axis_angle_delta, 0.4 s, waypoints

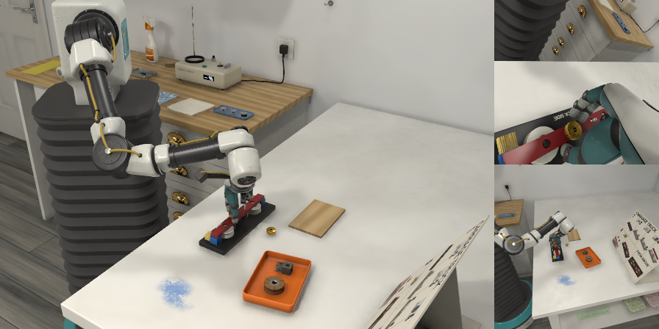R 381 -386 62, 0 0 -100, -9 100 1, 39, tips 15 20 124, 24 74 125, 6 74 125, -10 40 66, -22 39 60. Base. Camera 364 -1542 825, 4 88 -47, 100 -4 1

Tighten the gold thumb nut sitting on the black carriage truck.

position: 0.0 0.0 0.0; gripper: 2.9; thumb: 0.0 0.5 0.0; index: 0.0 -0.4 0.0; middle: 0.0 -0.5 0.0; ring: 0.0 0.0 0.0; little: 0.0 0.0 0.0
base: 0.0 0.0 0.0
